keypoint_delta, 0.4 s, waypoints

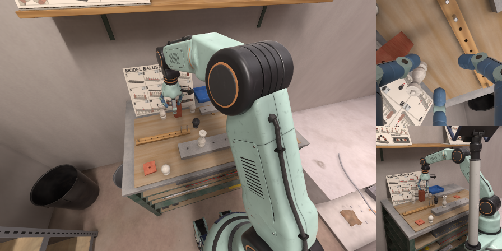R -77 453 508, -3 100 6, -72 2 -70, 54, tips 0 -35 147, 30 18 146, -30 18 146. Base. Head -14 50. Camera 646, 0 77 64, 100 0 0

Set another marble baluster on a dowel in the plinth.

R424536582474496519507501504t500500500i500500500m500500500 B500500500 E500500
